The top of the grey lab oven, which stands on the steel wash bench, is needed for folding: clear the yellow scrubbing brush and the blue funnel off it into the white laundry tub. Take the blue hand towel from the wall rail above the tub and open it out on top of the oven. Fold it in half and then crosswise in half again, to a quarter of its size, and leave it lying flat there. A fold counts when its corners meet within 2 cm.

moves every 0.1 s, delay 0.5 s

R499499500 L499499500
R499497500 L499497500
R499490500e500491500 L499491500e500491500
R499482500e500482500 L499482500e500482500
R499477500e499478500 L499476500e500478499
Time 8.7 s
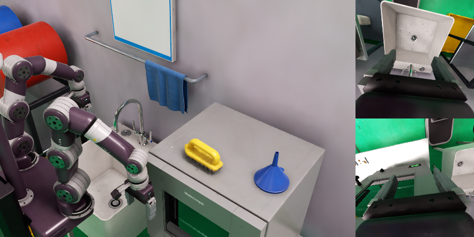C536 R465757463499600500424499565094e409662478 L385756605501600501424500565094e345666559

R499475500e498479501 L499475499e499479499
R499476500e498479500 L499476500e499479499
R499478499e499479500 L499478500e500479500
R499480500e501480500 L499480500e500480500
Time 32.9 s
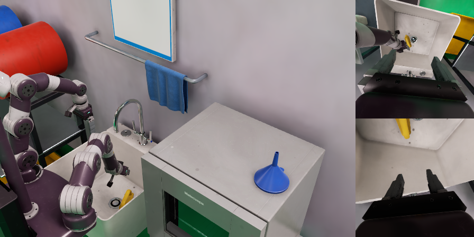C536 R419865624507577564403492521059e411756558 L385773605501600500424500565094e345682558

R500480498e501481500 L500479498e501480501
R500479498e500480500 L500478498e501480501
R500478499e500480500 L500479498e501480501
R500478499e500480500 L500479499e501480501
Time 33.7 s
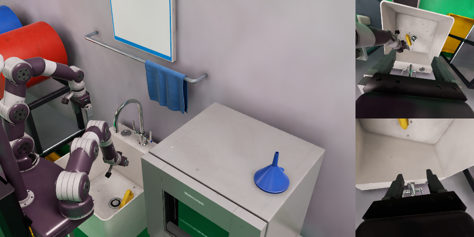C536 R419847624507577564403492521059e411738558 L385754605501600500424500565094e344664558

R500479499e500481500 L500479498e501480501
R500483498e500484500 L500483498e502480502
R500487498e501488501 L500487498e502483503
R500491498 L500491499e502490502
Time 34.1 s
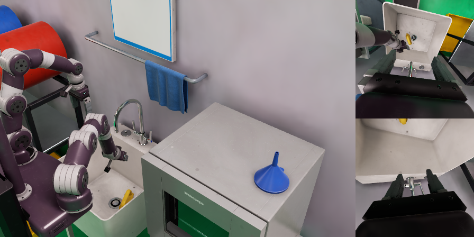C536 R419838624507577564403492521059e411729558 L385746605501600500424500565094e345655558

L500495499e501496501
R500497499
hold
hold
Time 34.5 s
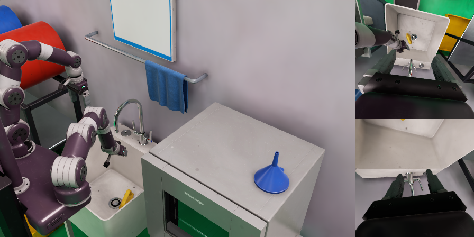C536 R419830624507577564403492521059e411722558 L385738605501600500424500565094e345647558

R500498497
R503493488501500499500
R506488477502500498500
R510482465503500497500
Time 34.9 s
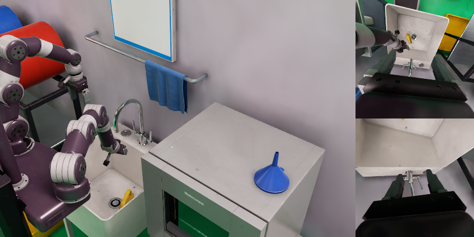C536 R419828624507577564403492521059e411721558 L385736605501600500424500565094e345645558

R513477457504500497500
R517472457504501497500
R520468461502503496500
R523463469500504497500
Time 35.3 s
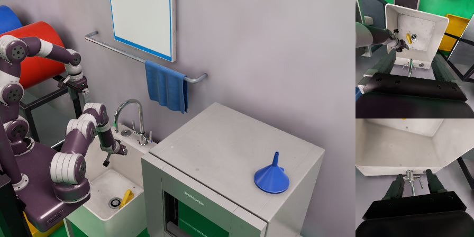C536 R420826619509576565402493521059e412717558 L385736606501600500424500565094e345645558

R526459477499505498500
R528456485497506499500
R529454493496506500500
R529454500495506500500
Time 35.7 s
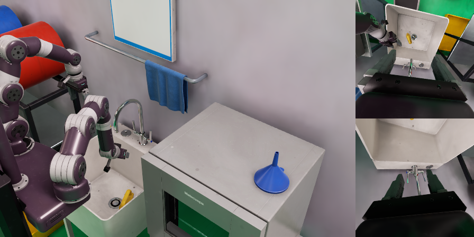C536 R427814601513572568403497522059e417704553 L385736605501600500424500565094e345645558

R528453504495506501500
R528452504496506501500
R528452502496506501500
R527451500497506501500
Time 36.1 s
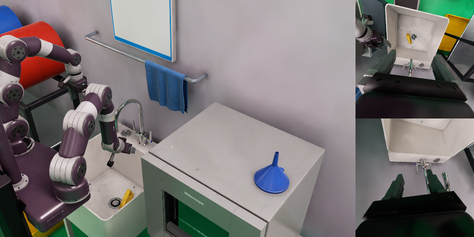C536 R438795594519574564404499530059e423685544 L385736605501600500424500565094e345645559

R527450498498506500500
R526450495500506500500
R526449493501506500500
R526450490501506499500
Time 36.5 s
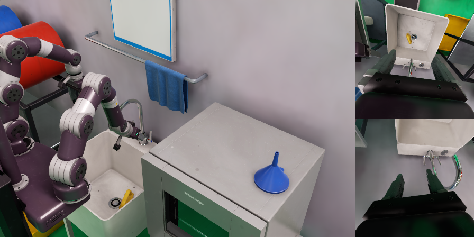C536 R450775595523578558407500538059e424668533 L385736605501600500424500565094e345645559

R525450488502506498500
R525450486504506498500
R525449485504506498500
R525449484504506498500
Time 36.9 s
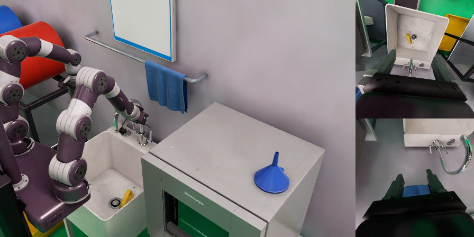C536 R461754594528579555411500546059e423657521 L385736605501600500424500565094e345645558

R526450483503507498500
R526453480503508498500
R527454477503508497500 L500499499
R528457473503509497500
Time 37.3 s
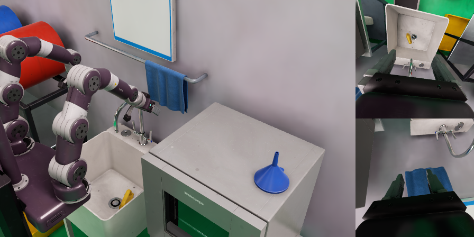C536 R472733588535575556415500553059e420650508 L385736605501600500424500565094e345645559

R530461469503510497500
R531465465502511497500
R531469462502511497500
R532474458502512498500
